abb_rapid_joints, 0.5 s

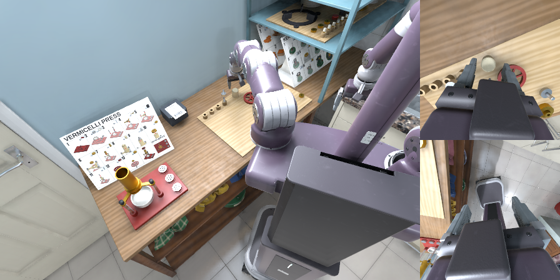R joints -24 18 28 107 0 26 24, 371 -50 264, 0 0 -100, 0 -100 0, 94. L joints 33 79 15 39 0 30 0, 568 514 96, 25 16 -96, 53 -85 0, 58. Torso joints 858. Base. Camera -397 117 948, 51 34 -79, 42 -90 -12
T_ROB_R: MoveAbsJ [-24.1,18.1,28.4,107.5,-0.1,26.1,24.1], vmax, fine, tool0;
T_ROB_R: g_MoveTo 94.0;
T_ROB_L: MoveAbsJ [32.6,78.7,14.6,39.1,-0.2,30.3,-0.4], vmax, fine, tool0;
T_ROB_L: g_MoveTo 58.4;
Set_torso [857.5];
Set_base [0.0,0.0,0.0];

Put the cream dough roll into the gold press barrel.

T_ROB_L: MoveAbsJ [32.7,86.0,12.2,34.2,-0.4,29.9,0.1], vmax, fine, tool0;
Set_base [0.2,0.0,0.0];
